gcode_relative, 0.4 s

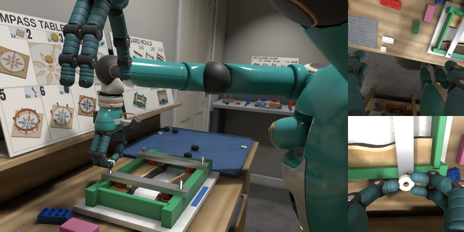R 581 73 956, 0 0 -100, 16 99 0, 16, tips 0 -18 129, 12 15 131, -12 14 131. L 470 337 1199, 0 0 -100, 0 -100 0, 126, tips 0 75 145, 12 -74 147, -12 -74 147. Base. Camera 298 702 1218, 19 -96 -19, -98 -20 5

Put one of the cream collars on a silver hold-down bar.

T1 G91 G1 X0.7 Y0.2 Z-4.8 A0.0 B0.0 C0.0 S0.9
